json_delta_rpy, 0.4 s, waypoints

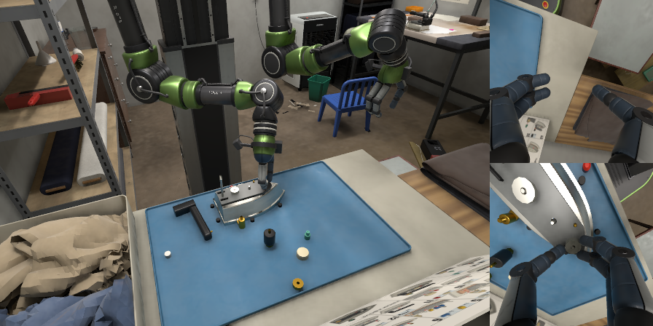R 383 43 880, 1 0 -100, -85 53 -1, 18, tips 0 -18 144, 12 20 146, -12 15 144. L 380 422 1018, 0 0 -100, -20 98 0, 60, tips 0 39 137, 12 -38 138, -12 -38 138. Base. Camera 975 -220 1419, -76 26 -59, 36 93 -4

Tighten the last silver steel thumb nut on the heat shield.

{"right": {"position": {"x": -0.2, "y": 0.7, "z": 0.3}, "rotation": {"roll": 0.5, "pitch": -0.1, "yaw": 18.0}, "grip": 0.15, "thumb": {"thumb_x": 0.0, "thumb_y": -0.3, "thumb_z": 0.1}, "index": {"index_x": 0.0, "index_y": -0.6, "index_z": -0.1}, "middle": {"middle_x": 0.0, "middle_y": 1.0, "middle_z": 1.0}}, "left": {"position": {"x": 0.1, "y": 0.1, "z": 0.0}, "thumb": {"thumb_x": 0.0, "thumb_y": 0.1, "thumb_z": 0.1}, "index": {"index_x": 0.0, "index_y": 0.5, "index_z": -0.3}, "middle": {"middle_x": 0.0, "middle_y": 0.5, "middle_z": -0.3}}}
